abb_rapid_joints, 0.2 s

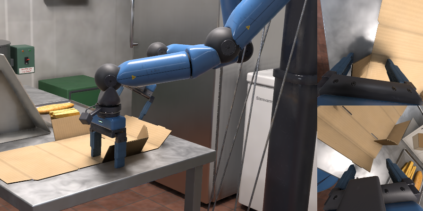R joints 5 -21 117 12 -62 -73, 422 -204 62, 56 14 -82, 77 -45 45, 92. L joints -16 35 46 1 -80 -149, 598 63 14, -1 -2 -100, 27 -96 2, 93. Torso joints 819. Base. Camera 1126 1331 512, -46 -85 -25, -89 46 4
T_ROB_R: MoveAbsJ [5.0,-21.5,116.8,12.0,-62.5,-73.0], vmax, fine, tool0;
T_ROB_R: g_MoveTo 91.8;
T_ROB_L: MoveAbsJ [-15.9,34.6,45.6,1.4,-80.5,-148.6], vmax, fine, tool0;
T_ROB_L: g_MoveTo 93.1;
Set_torso [818.5];
Set_base [0.0,0.0,0.0];

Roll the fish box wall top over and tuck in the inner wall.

T_ROB_R: MoveAbsJ [8.6,-19.6,112.3,12.4,-59.5,-55.5], vmax, fine, tool0;
T_ROB_L: MoveAbsJ [-16.6,36.9,39.3,0.0,-78.8,-148.1], vmax, fine, tool0;
T_ROB_L: g_MoveTo 94.0;
Set_torso [817.7];
Set_base [0.1,-0.1,0.0];
